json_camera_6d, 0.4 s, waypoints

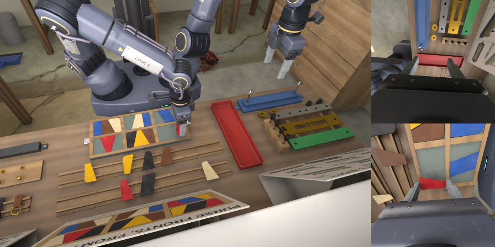R -19 4 822, -2 64 77, -23 -75 61, 68. L 282 -180 730, -2 64 77, 26 75 -61, 75. Camera 674, 2 -64 -77
{"right": {"position": [-0.019, 0.004, 0.822], "rotation": [-0.972, 0.169, -0.163, -0.234, -0.754, 0.614], "gripper": 0.068}, "left": {"position": [0.282, -0.180, 0.730], "rotation": [0.966, -0.184, 0.181, 0.256, 0.750, -0.609], "gripper": 0.075}}

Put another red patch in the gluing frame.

{"right": {"position": [-0.019, 0.012, 0.836], "rotation": [-0.966, 0.186, -0.178, -0.257, -0.749, 0.610], "gripper": 0.065}, "left": {"position": [0.282, -0.180, 0.730], "rotation": [0.966, -0.184, 0.180, 0.257, 0.750, -0.610], "gripper": 0.075}}
